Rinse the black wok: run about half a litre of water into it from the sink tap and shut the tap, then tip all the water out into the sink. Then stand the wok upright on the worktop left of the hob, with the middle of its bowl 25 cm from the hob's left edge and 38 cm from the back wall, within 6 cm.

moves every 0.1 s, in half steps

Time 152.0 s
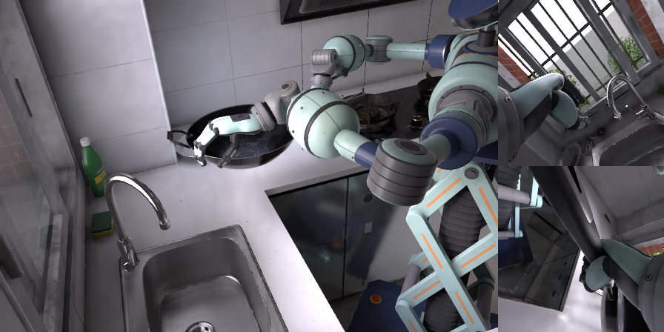C534 R542677551470595509509513401000t517557601i520537570m505537579r490531585e610643624 L471636459450585483583553519031t515476624i521430625m504430626r488429622e560612396

R507532496e497550494 L507538496e486518521
R508534498e497552494 L507540496e486522521
R506532499e497552494 L505538495e485522519
R506530499e497550494 L505538495e485520519
R506528499e497546494 L507534496e487516519
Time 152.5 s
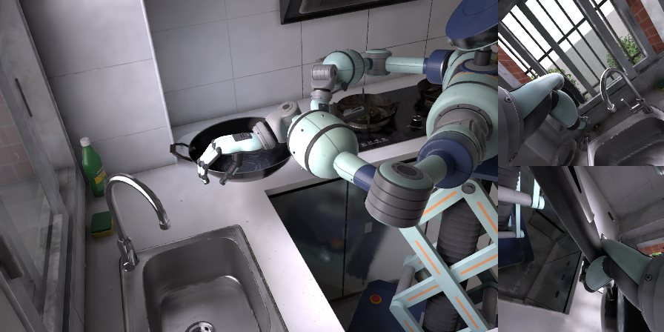C534 R542689551470595509509513401000t517557601i520537570m505537579r490532585e610655624 L471648459450585483583553519031t515476624i521430625m504430626r488429622e560623397

R506528499e497548494 L507534496e487518519
R506532499e497552494 L507538496e487520519
R508536498e497554494 L507542495e487524519
R508534498e497552494 L505540495e487522519
R506534499e497552494 L505540495e487522519
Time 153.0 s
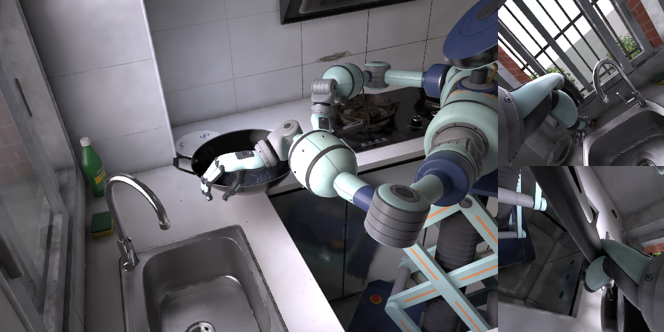C534 R542701551470595509509513401000t517557601i520537570m505537579r490532585e610667624 L471660459450585483583553519031t515476624i521430625m504430626r488429622e560635397

R506532497e497552494 L507540496e487524519
R506530497e497550494 L507538496e487524519
R506524499e495546495 L506532497e487520519
R506514499e497538494 L506520497e487512519
R506504499e499530496 L507510496
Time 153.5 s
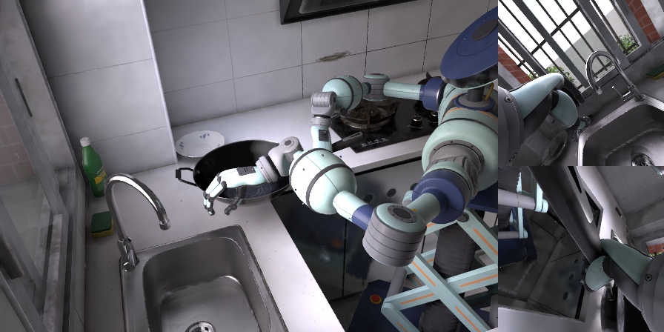C534 R542711551470595509509513401000t517557601i520537570m505537579r490532585e610678624 L471670459450585483583553519031t515476624i521430625m504430626r488429622e560646397

hold
hold
hold
hold
hold
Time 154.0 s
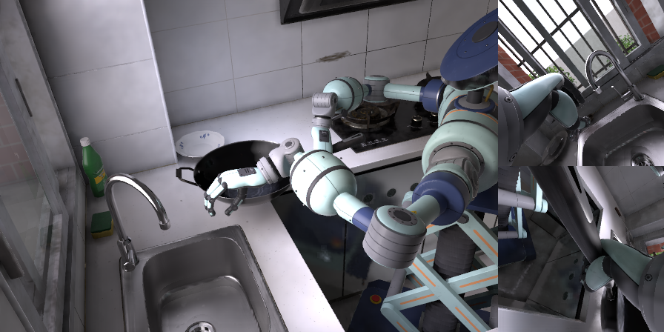C534 R542711551469595509509512401000t517557601i520537570m505537579r490532585e610679624 L471670459450585483583553519031t515476624i521430625m504430626r488429622e560647397

L505498495
L505496493
L506496489
L507496482500498502500e494482511
L506494476498496502500e496478511
